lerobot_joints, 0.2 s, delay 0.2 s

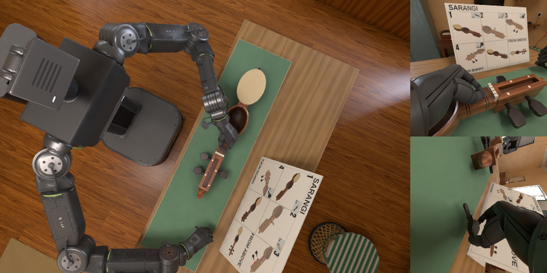R joints 62 57 -71 84 102 -40 -83, 614 -272 45, 56 -6 -83, 12 99 0, 16, tips 12 19 104, 13 57 105, 5 37 59, -8 34 52, -17 33 48. L joints 34 40 -41 118 42 -59 69, 515 65 88, 3 -65 -76, -100 -3 -2, 0, tips 16 -36 103, 14 -44 104, 6 -38 53, -8 -36 47, -18 -35 43. Torso joints 655. Base. Camera 484 0 1095, -5 7 -100, 90 44 -1
{"right_j1.pos": 62.3, "right_j2.pos": 57.5, "right_j3.pos": -71.0, "right_j4.pos": 84.1, "right_j5.pos": 101.6, "right_j6.pos": -40.1, "right_j7.pos": -83.2, "right_grip.pos": 19, "right_thumb_x.pos": 12.5, "right_thumb_y.pos": 18.8, "right_thumb_z.pos": 104.5, "right_index_x.pos": 12.7, "right_index_y.pos": 57.0, "right_index_z.pos": 105.4, "right_middle_x.pos": 5.4, "right_middle_y.pos": 36.9, "right_middle_z.pos": 58.8, "right_ring_x.pos": -8.0, "right_ring_y.pos": 33.7, "right_ring_z.pos": 52.2, "right_little_x.pos": -17.4, "right_little_y.pos": 32.8, "right_little_z.pos": 47.6, "left_j1.pos": 33.8, "left_j2.pos": 39.9, "left_j3.pos": -40.7, "left_j4.pos": 117.9, "left_j5.pos": 42.2, "left_j6.pos": -59.5, "left_j7.pos": 69.2, "left_grip.pos": 0, "left_thumb_x.pos": 15.9, "left_thumb_y.pos": -35.8, "left_thumb_z.pos": 103.2, "left_index_x.pos": 14.5, "left_index_y.pos": -43.8, "left_index_z.pos": 103.7, "left_middle_x.pos": 5.7, "left_middle_y.pos": -38.3, "left_middle_z.pos": 53.2, "left_ring_x.pos": -8.1, "left_ring_y.pos": -36.1, "left_ring_z.pos": 47.2, "left_little_x.pos": -18.3, "left_little_y.pos": -35.3, "left_little_z.pos": 42.6, "t1.pos": 655.2, "forward.pos": 0.0, "left.pos": 0.0, "turn_left.pos": 0.0}

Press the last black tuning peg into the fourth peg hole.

{"right_j1.pos": 71.0, "right_j2.pos": 50.6, "right_j3.pos": -75.4, "right_j4.pos": 93.2, "right_j5.pos": 88.2, "right_j6.pos": -39.9, "right_j7.pos": -64.8, "right_grip.pos": 1, "right_thumb_x.pos": 12.5, "right_thumb_y.pos": 25.0, "right_thumb_z.pos": 103.4, "right_index_x.pos": 13.0, "right_index_y.pos": 50.7, "right_index_z.pos": 104.0, "right_middle_x.pos": 5.4, "right_middle_y.pos": 36.9, "right_middle_z.pos": 55.8, "right_ring_x.pos": -8.1, "right_ring_y.pos": 33.7, "right_ring_z.pos": 50.2, "right_little_x.pos": -17.4, "right_little_y.pos": 32.8, "right_little_z.pos": 45.6, "left_j1.pos": 33.1, "left_j2.pos": 39.2, "left_j3.pos": -41.7, "left_j4.pos": 116.9, "left_j5.pos": 41.4, "left_j6.pos": -59.1, "left_j7.pos": 68.8, "left_grip.pos": 0, "left_thumb_x.pos": 13.4, "left_thumb_y.pos": -39.4, "left_thumb_z.pos": 101.1, "left_index_x.pos": 14.6, "left_index_y.pos": -39.1, "left_index_z.pos": 102.3, "left_middle_x.pos": 5.7, "left_middle_y.pos": -37.5, "left_middle_z.pos": 53.7, "left_ring_x.pos": -8.1, "left_ring_y.pos": -35.3, "left_ring_z.pos": 47.6, "left_little_x.pos": -17.8, "left_little_y.pos": -34.6, "left_little_z.pos": 43.2, "t1.pos": 654.4, "forward.pos": -0.2, "left.pos": -0.1, "turn_left.pos": 0.0}
